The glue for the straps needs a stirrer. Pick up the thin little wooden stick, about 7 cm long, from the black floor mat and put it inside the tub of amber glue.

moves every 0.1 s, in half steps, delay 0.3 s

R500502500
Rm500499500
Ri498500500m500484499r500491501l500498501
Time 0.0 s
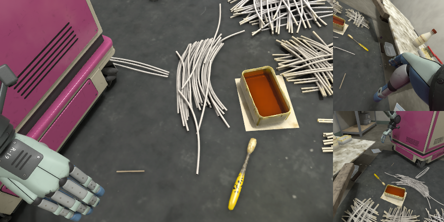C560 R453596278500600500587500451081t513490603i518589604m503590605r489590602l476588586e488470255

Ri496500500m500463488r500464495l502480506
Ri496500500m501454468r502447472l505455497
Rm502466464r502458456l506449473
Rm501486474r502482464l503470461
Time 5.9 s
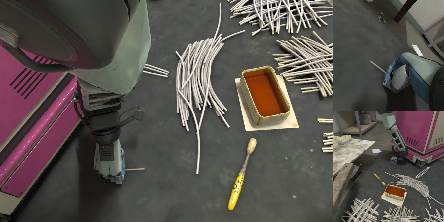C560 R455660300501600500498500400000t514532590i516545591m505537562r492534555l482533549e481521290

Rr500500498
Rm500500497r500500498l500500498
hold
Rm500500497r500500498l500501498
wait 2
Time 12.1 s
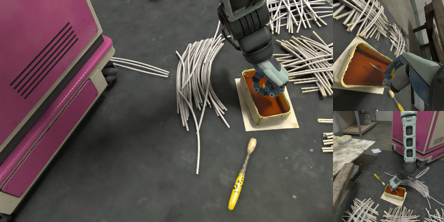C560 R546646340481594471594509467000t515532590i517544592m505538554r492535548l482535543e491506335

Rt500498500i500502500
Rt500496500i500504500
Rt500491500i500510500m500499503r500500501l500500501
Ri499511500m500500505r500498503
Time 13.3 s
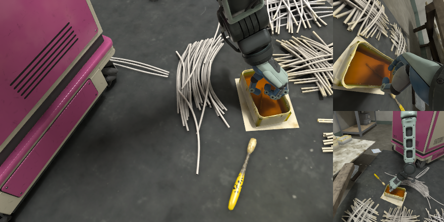C560 R546645340481594471594509467012t514522590i514557592m505536562r492534554l482533548e491505335

R477428494t499491500i499509499
R466430492t500496500i500504500
R462442493t499491503i499510504e522420490
R464454494t499490507i499509507e514438489
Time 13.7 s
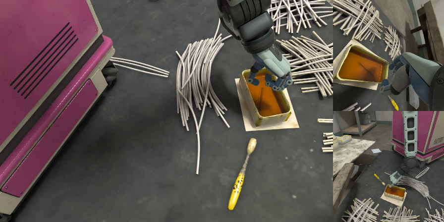C560 R542632339481594471594508467022t513516591i513563592m505536562r492534556l482533550e498488335

R473468495e509454496
R481480495
R487492498
hold
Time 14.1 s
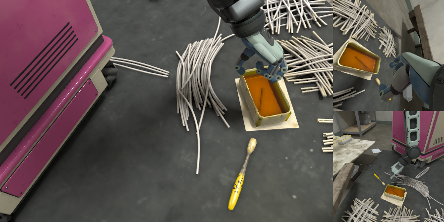C560 R535621338481594471594508467039t512504597i512575598m505536562r492534556l482533550e501474334

hold
hold
hold
hold
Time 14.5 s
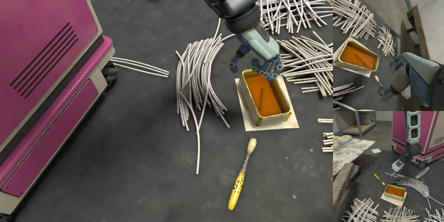C560 R533619337481594471594509467041t512503598i512576598m505536562r492534556l482533550e501473334

hold
hold
hold
hold
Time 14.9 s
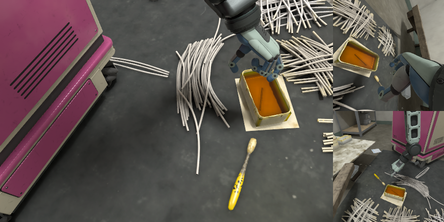C560 R533619337481594471594509467041t512503598i512576598m505536562r492534556l482533550e501473334

hold
hold
hold
hold
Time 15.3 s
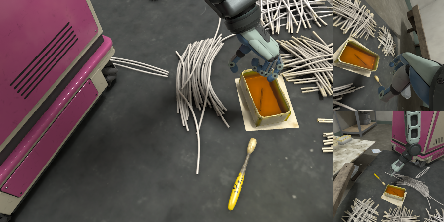C560 R533619337481594471594509467041t512503598i512576598m505536562r492534556l482533550e501473334

hold
hold
hold
hold
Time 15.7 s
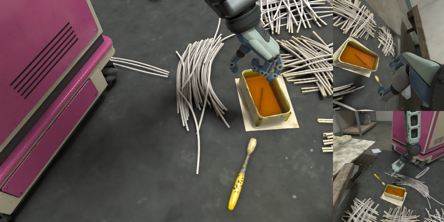C560 R533619337481594471594509467041t512503598i512576598m505536562r492534556l482533550e501473334

done
